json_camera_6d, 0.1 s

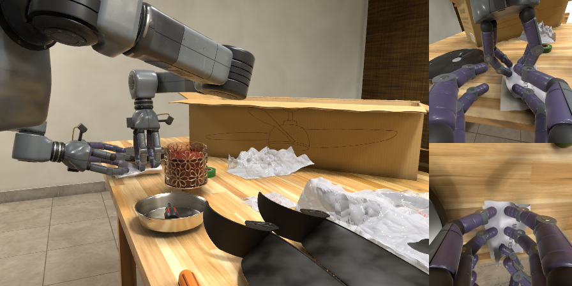R -213 71 1131, 7 100 3, 39 1 -92, 12, tips 22 -15 176, 22 16 176, -22 15 176, -22 -15 175. L -294 54 1121, 82 15 56, 51 26 -82, 46, tips 22 32 176, 22 -32 176, -22 -32 176, -22 33 176. Camera 296, 0 -98 -18
{"right": {"position": [-0.213, 0.071, 1.131], "rotation": [0.920, -0.074, 0.385, 0.386, 0.006, -0.922], "gripper": 0.012, "thumb": [0.022, -0.015, 0.176], "index": [0.022, 0.016, 0.176], "middle": [-0.022, 0.015, 0.176], "ring": [-0.022, -0.015, 0.175]}, "left": {"position": [-0.294, 0.054, 1.121], "rotation": [0.266, -0.954, -0.138, 0.512, 0.261, -0.818], "gripper": 0.046, "thumb": [0.022, 0.032, 0.176], "index": [0.022, -0.032, 0.176], "middle": [-0.022, -0.032, 0.176], "ring": [-0.022, 0.033, 0.176]}}

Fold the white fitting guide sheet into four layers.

{"right": {"position": [-0.213, 0.073, 1.131], "rotation": [0.920, -0.070, 0.386, 0.387, 0.002, -0.922], "gripper": 0.016, "thumb": [0.021, -0.019, 0.178], "index": [0.022, 0.015, 0.176], "middle": [-0.022, 0.015, 0.176], "ring": [-0.022, -0.015, 0.175]}, "left": {"position": [-0.300, 0.053, 1.124], "rotation": [0.272, -0.953, -0.136, 0.501, 0.261, -0.825], "gripper": 0.044, "thumb": [0.022, 0.032, 0.176], "index": [0.022, -0.031, 0.176], "middle": [-0.022, -0.032, 0.176], "ring": [-0.022, 0.032, 0.176]}}
